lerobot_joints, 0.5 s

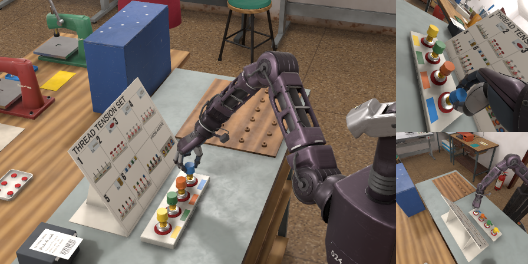R joints 21 133 -94 98 37 29 72, 151 -601 82, 0 0 -100, 95 -31 0, 21, tips 11 22 104, 21 55 105, 5 56 104, -8 33 51, -18 33 46. Torso joints 606. Base. Camera 860 538 1127, -45 -69 -57, -83 56 -2
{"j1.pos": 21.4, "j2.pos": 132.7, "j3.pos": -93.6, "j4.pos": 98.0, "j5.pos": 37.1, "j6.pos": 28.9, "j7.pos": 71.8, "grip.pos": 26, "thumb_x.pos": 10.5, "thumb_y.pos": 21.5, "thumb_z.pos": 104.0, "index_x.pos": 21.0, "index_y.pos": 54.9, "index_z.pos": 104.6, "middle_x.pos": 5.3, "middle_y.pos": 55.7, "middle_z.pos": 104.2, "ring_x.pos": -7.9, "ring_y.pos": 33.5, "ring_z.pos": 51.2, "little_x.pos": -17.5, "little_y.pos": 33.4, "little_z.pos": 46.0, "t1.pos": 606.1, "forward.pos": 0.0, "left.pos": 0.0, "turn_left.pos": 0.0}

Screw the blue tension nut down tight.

{"j1.pos": 35.6, "j2.pos": 133.9, "j3.pos": -81.8, "j4.pos": 117.0, "j5.pos": 57.2, "j6.pos": -38.9, "j7.pos": 101.6, "grip.pos": 8, "thumb_x.pos": 17.2, "thumb_y.pos": 47.9, "thumb_z.pos": 94.0, "index_x.pos": 18.4, "index_y.pos": 43.2, "index_z.pos": 101.1, "middle_x.pos": 4.4, "middle_y.pos": 46.0, "middle_z.pos": 100.3, "ring_x.pos": -7.9, "ring_y.pos": 34.4, "ring_z.pos": 48.2, "little_x.pos": -17.5, "little_y.pos": 34.0, "little_z.pos": 43.6, "t1.pos": 605.2, "forward.pos": 0.0, "left.pos": 0.0, "turn_left.pos": 0.0}
